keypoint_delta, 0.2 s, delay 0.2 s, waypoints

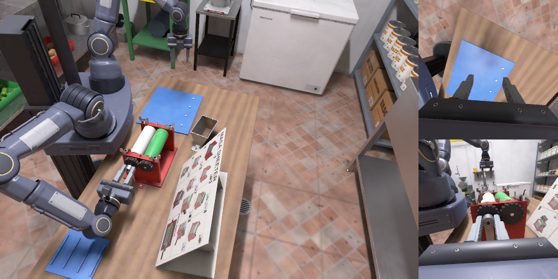R -224 818 584, 23 0 97, 97 0 -23, 23. L -83 718 1174, 0 100 0, 100 0 9, 60. Base. Camera 933, 6 73 68, 100 -8 0

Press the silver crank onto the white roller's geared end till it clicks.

R500498504513504497487504503 L500500500500500500500500501 B500500500
